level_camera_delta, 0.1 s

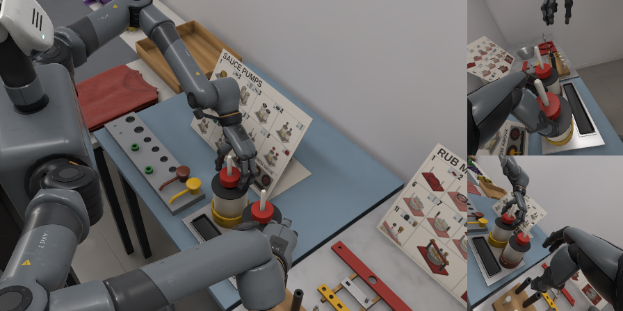R 74 824 484, 3 96 27, 41 -26 88, 73, tips 16 2 123, 28 91 125, 6 91 124, -13 40 66. L -9 924 777, -25 93 -27, -75 -1 66, 70, tips 17 -3 124, 27 -90 125, 6 -90 125, -13 -40 67. Base. Camera 1967, 0 74 68, 100 0 0

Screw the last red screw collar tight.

R500500500500500500499t500500500i501500500m500500500r500500500 L499500499500482500499t500500500i500500500m500499500r500500500 B500500500
